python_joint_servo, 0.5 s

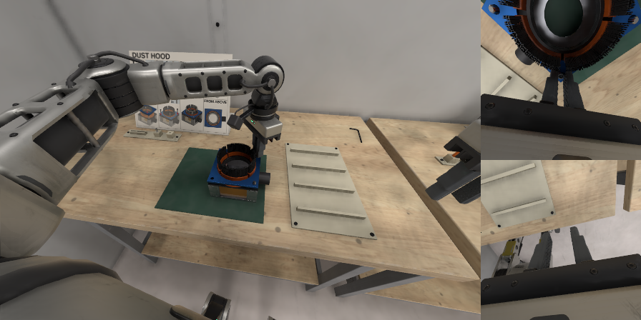R joints 100 65 -80 119 -77 104 48, 363 -263 179, 0 0 -100, 14 -99 0, 30. L joints 92 25 -90 89 -88 91 -162, 472 81 87, 0 0 -100, 72 70 0, 10. Torso joints 432. Base. Head 17 45. Camera 118 24 405, 67 21 -71, 30 -95 0
right.servo_j([1.743, 1.128, -1.394, 2.072, -1.339, 1.824, 0.840])
right.gripper.move(0.030)
left.servo_j([1.605, 0.441, -1.577, 1.560, -1.543, 1.580, -2.820])
left.gripper.move(0.010)
torso.move(0.432)
base.move(0.000, 0.000, 0.000)
head.move(0.305, 0.785)

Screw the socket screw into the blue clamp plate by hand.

left.servo_j([1.606, 0.440, -1.578, 1.559, -1.543, 1.581, -2.842])
left.gripper.move(0.012)
